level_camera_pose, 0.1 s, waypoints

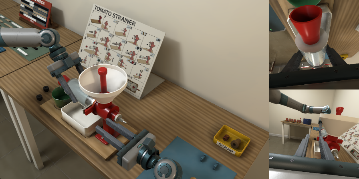R -87 670 596, -76 1 66, 66 0 76, 35. L -199 733 826, 48 78 -40, 65 -1 76, 77. Base. Camera 888, 1 65 76, 100 -2 0
R478667399424501566566500576035 L450683456548578460565499576077 B500500500

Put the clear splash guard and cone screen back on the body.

R478667399424501565565500576035 L450684456548579460565499576096
